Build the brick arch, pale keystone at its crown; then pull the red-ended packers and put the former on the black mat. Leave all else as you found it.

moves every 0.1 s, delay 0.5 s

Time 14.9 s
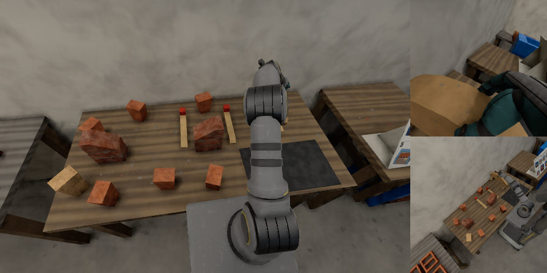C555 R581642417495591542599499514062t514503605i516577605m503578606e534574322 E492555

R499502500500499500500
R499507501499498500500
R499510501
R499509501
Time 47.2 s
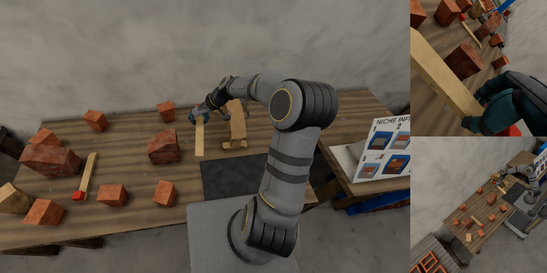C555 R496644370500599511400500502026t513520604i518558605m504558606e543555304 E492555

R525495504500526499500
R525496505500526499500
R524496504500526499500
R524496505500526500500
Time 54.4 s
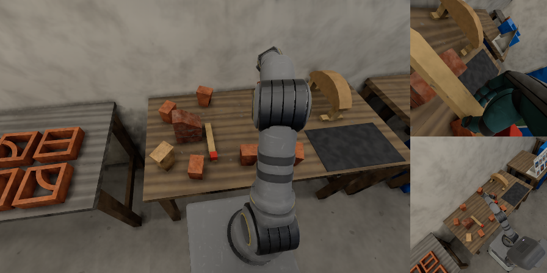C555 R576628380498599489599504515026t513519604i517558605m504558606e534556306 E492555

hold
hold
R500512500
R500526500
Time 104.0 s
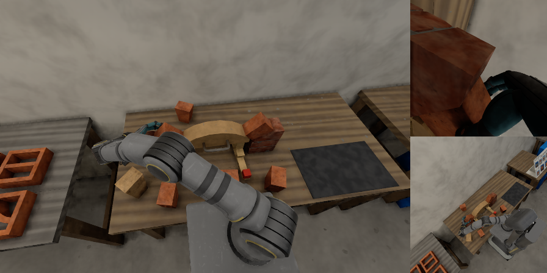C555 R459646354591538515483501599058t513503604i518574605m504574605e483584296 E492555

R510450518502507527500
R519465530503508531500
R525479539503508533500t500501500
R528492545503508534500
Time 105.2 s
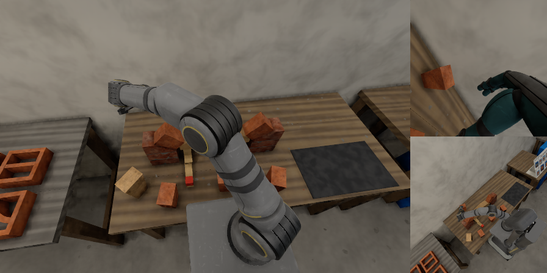C555 R466624376544590506505491599080t513493604i518586605m504586606e504562299 E492555

R516536551503508532500
R507545546503507528500
R499550539503505522500
R496547527502503515500
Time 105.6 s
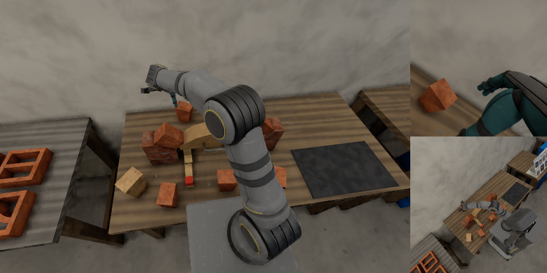C555 R475630395503600506519494598080t513493604i518586605m504586606e516560305 E492555

R496540515
R498526506501501504500
hold
hold
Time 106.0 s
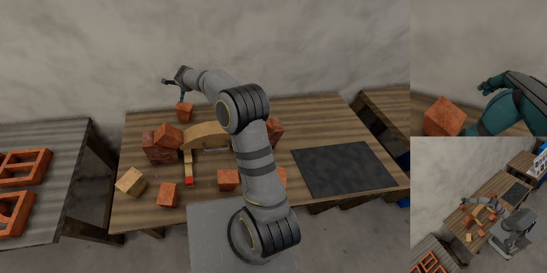C555 R477643410471595510528499596080t513493604i518586605m504586606e519568316 E492555

hold
hold
hold
hold
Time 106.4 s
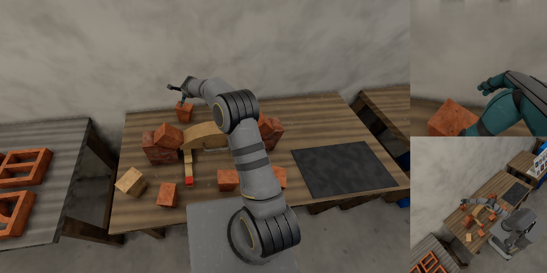C555 R476653414464593511530500595080t513493604i518586605m504586606e518575320 E492555

hold
R500500500
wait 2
R499511501
R497523501
R495534502
R495538502
R495537502
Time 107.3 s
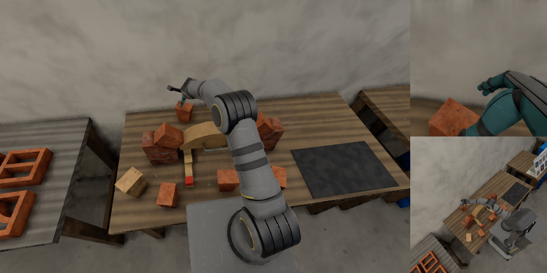C555 R476654414464593511530500595080t513493604i518586605m504586606e517575320 E492555

R496532502
R497522501
hold
hold
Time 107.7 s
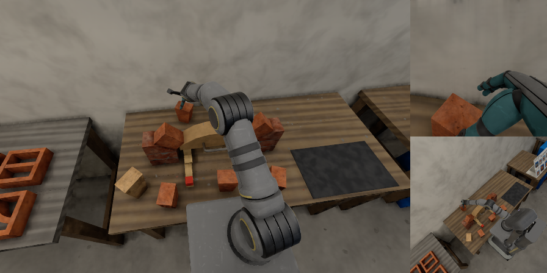C555 R475661414464593511530500595080t513493604i518586605m504586606e514581322 E492555

hold
hold
Rt500504500i500498500m500498500
Rt500510500i500493500m500492500
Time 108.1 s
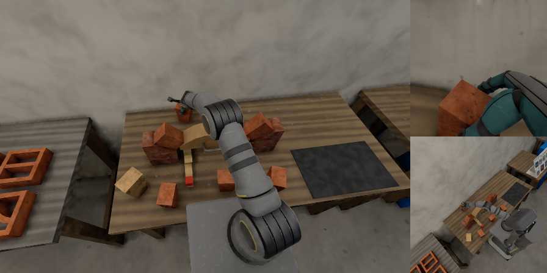C555 R473670415464593511530500595080t513493604i518586605m504586606e512586323 E492555

Rt500513500i500489500m500489500
Rt500512500i500489500m500489500
Rt500513500i500489500m500488500
Rt500502500i500489500m500488500
Rt500507500i500498500m500499500
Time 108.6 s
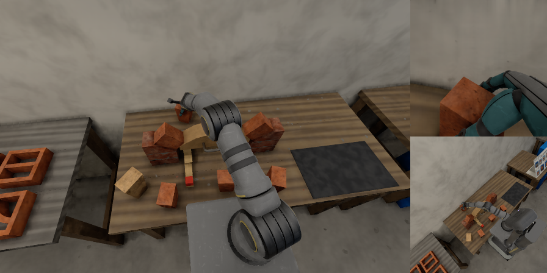C555 R473672415464593511530500595076t513496604i518584606m504585605e511587323 E492555

Rt501522498i499491500m500496499
Rt502535493i499483498m500493498
Rt503538491i499479497m500489498
Ri499478497m500488498
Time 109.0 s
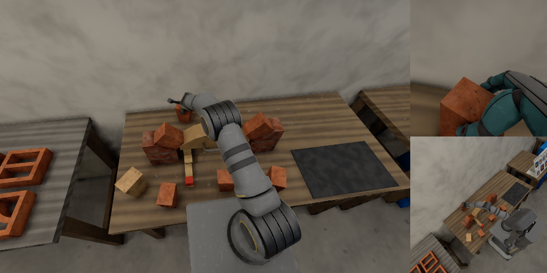C555 R473671415464593511530500595054t513506604i518572606m504572606e511587323 E492555

hold
hold
R502486500500499501500i500478497
R504473498499497502500e520481500
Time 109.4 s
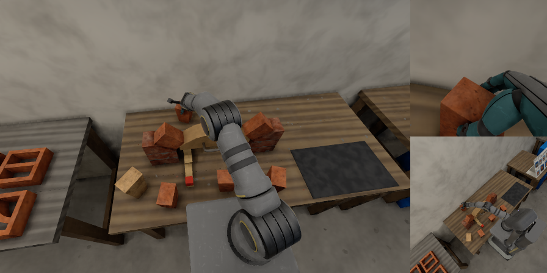C555 R473672415464593511530500595052t513508605i517573606m503573605e511587323 E492555

R507461491498489507500
R511454482496482512500
R514450476496475515500
R514445473497473515500
R515438470499476510500
R515435467500482502500
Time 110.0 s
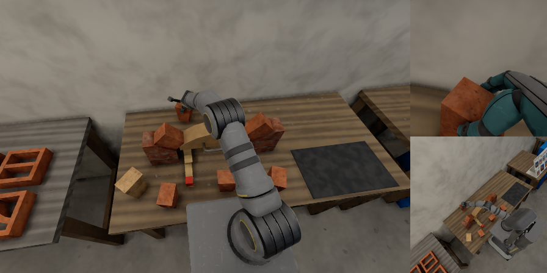C555 R474666414462592509527502596052t512508605i518573606m503573606e517582323 E492555

R514437465502491490500
R511444463504500480500e486445455
R507450461506506473500
R503455458508508470500
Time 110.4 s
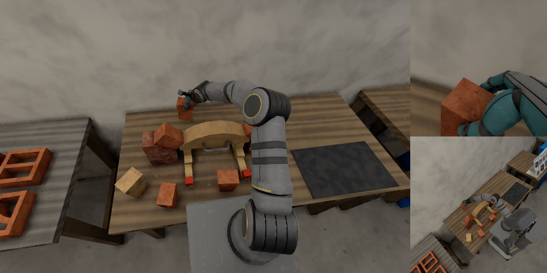C555 R478652405449586492500509600052t511509605i518573606m503573606e543576323 E492555

R498458452508505470500
R493462445507501471500
R487468440504495474500
R483476437502491477500
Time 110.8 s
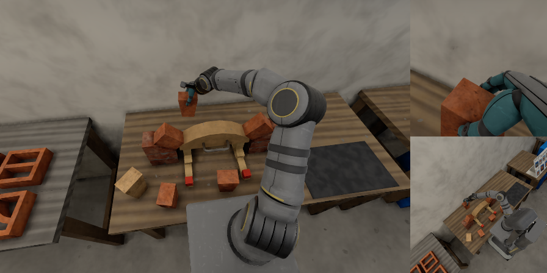C555 R482634393465593493496506600052t511509605i518573606m503573606e544560310 E492555

R481487439500489480500
R481499444499489483500
R485511461498492489500
R491518478499495494500
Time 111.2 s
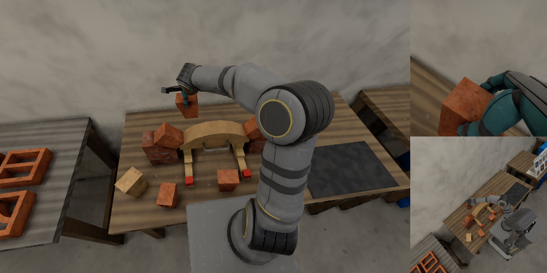C555 R481622377496600502499498600052t512509605i518573606m503573606e533549293 E492555

R496516491499498497500
hold
hold
hold
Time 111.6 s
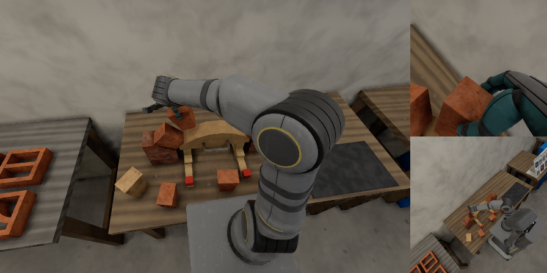C555 R477621361513599503488499599052t513508605i518573606m503573606e531546285 E492555

hold
hold
hold
R501497501
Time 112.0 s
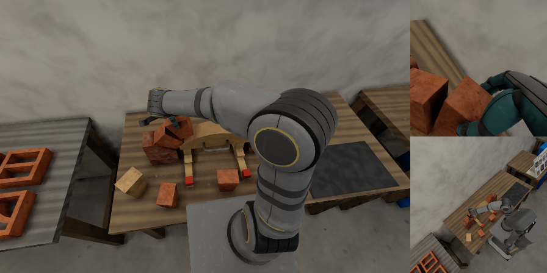C555 R475626357517598502486500599052t513508605i518573606m503573606e530546285 E492555

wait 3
R500499500501500496500
R499500499501500492500
R497502498502500488500
R496504498503499486500
R495506498503499486500
R496508498502499488500
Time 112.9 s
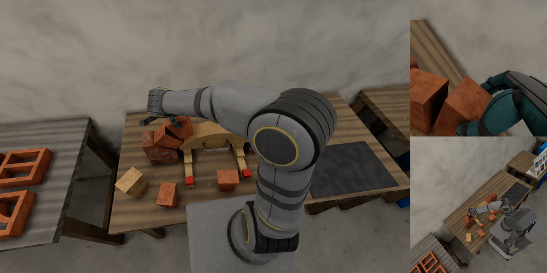C555 R475626357517598502486500599052t513508605i518573606m503573606e529546286 E492555

R497510498501500492500
R498510499
R499509500
R499507500
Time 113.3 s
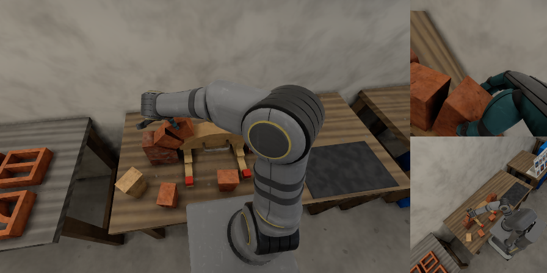C555 R475627357528596504486500599052t514508605i518573606m503573606e527548289 E492555

R499504500t501535491
hold
hold
hold
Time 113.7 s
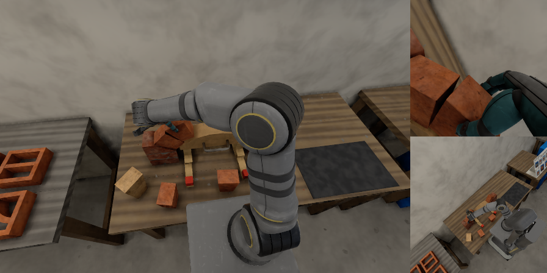C555 R474631356538592506485500599052t514508605i518573606m503573606e524550294 E492555

R501502500t500519497i499488499m500494499
Rt501500500i501500500m500499500
Rt500499500i500501500m500501500
Rt501499500i500501500m500502500
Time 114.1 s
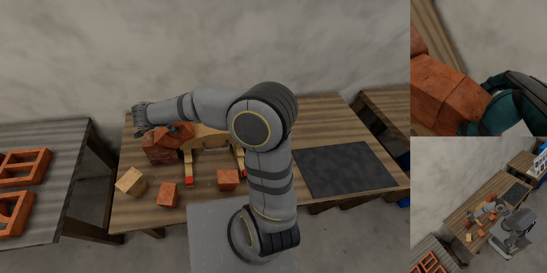C555 R473633356538592506485500599052t513508605i518573606m503573606e523551296 E492555

R501500500t500499500i500502500m500502500
R500497500t500498500i500502500m500503500
R495488498499498500500t500489499i500509500m500508500e503499499
R489478497499496499500t500486499i500512499m500512500
R482475493496488496500t500489500
R476477489493480492500m500504499
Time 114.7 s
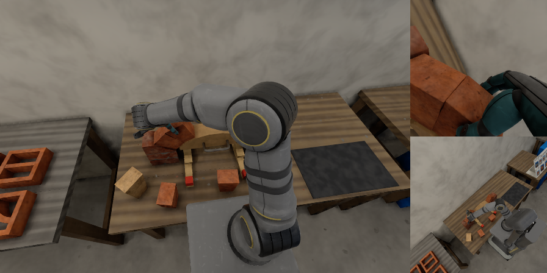C555 R473633356538592506485500599056t513506605i518575606m503575606e523551296 E492555

R474484487491474490500i500499500m500499499
R474490486492471490500
R476494485494469492500t500501500
R478496485496468495500
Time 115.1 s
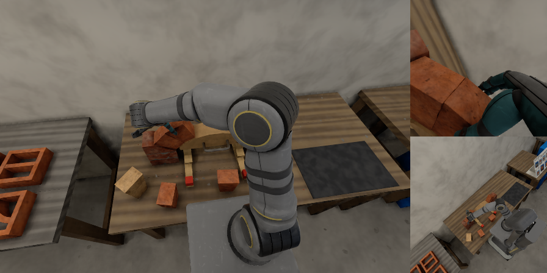C555 R471629356538592506482501598078t513495604i518586605m503585606e524551295 E492555

R480497485499467497500
R482497486501467499500
R483497486503467501500
R484496487505468503500e513491483
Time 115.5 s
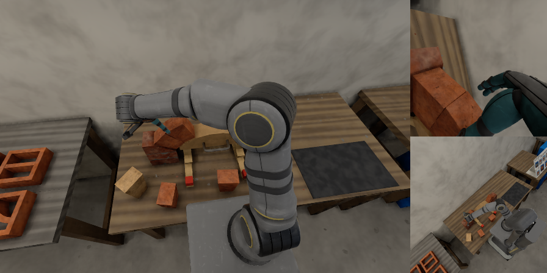C555 R463624351546588510456512589081t513492604i518586605m503586605e523551295 E492555

R485496487506468505500
R487497488506468506500
R488498489506469506500
R489498490506471506500
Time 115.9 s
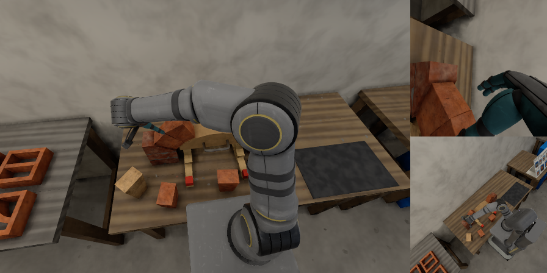C555 R456623347543587526427516567080t513493604i518586605m503585605e525549292 E492555

R490498492506476506500
R493498494504481505500
R496499497
R499500499501494502500
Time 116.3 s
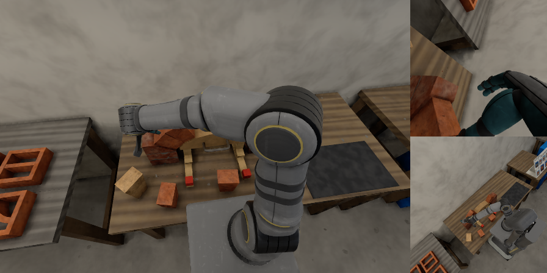C555 R451622344528586542409509541080t513493604i518586605m503585605e529547287 E492555

hold
hold
R500499501500500500500
hold
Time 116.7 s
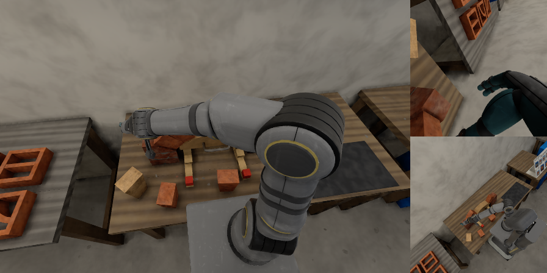C555 R446621341509584554401501514080t513493604i518586605m503585605e531545282 E492555

hold
hold
B497499500
B487496500
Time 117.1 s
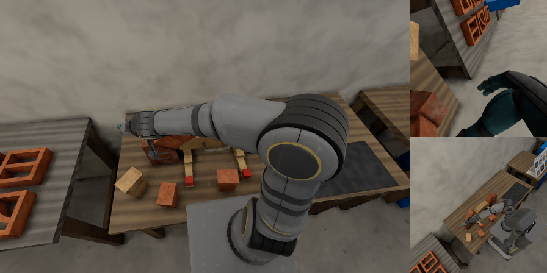C555 R446621341504584555400500508080t513493604i518586605m503585605e531545281 E492555

R502499499 B473492500
B459489500
B450486500
B445484499
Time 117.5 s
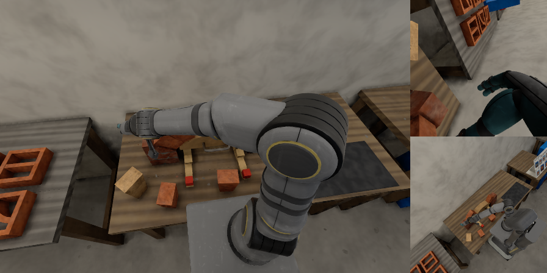C555 R445621341505584555400500509080t513493604i518586605m503585605e531545282 E492555

B444484499
B447485500
B454487500
B464490500
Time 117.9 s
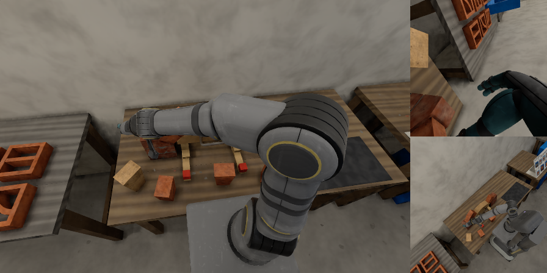C555 R446621340505584555400500509080t513493604i518586605m503585605e533545278 E492555

B478494500
hold
hold
hold
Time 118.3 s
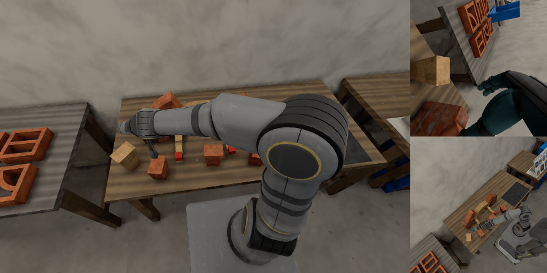C555 R446621341505583555400500509080t513493604i518586605m503585605e532545280 E492555

hold
hold
hold
R501512501
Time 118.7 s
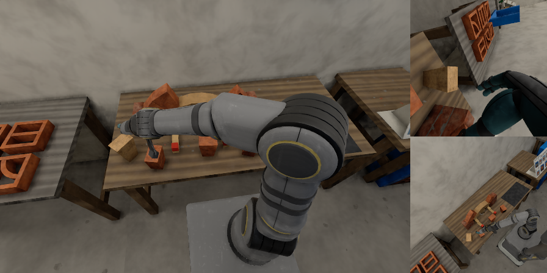C555 R446621341505584555400500509080t513493604i518586605m503585605e531545282 E492555

R501525501
R500539500
R501547500
R501553499
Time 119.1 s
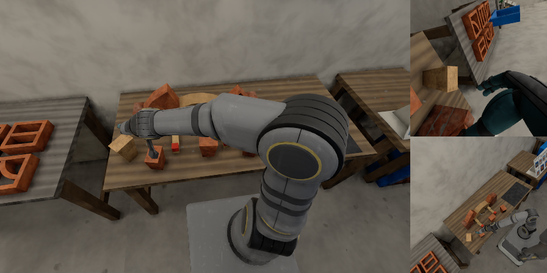C555 R446621341505584555400500509080t513493604i518586605m503585605e531545281 E492555

R501557499
R499553499
R498543499
R499530499
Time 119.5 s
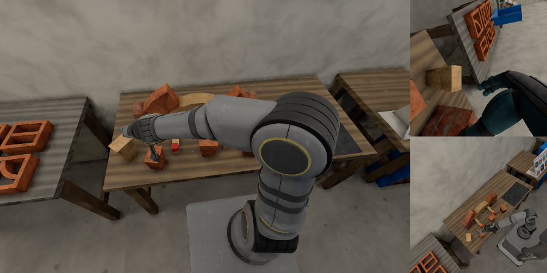C555 R446630341505583555400500509080t513493604i518586605m503585605e527546286 E492555

hold
hold
hold
hold
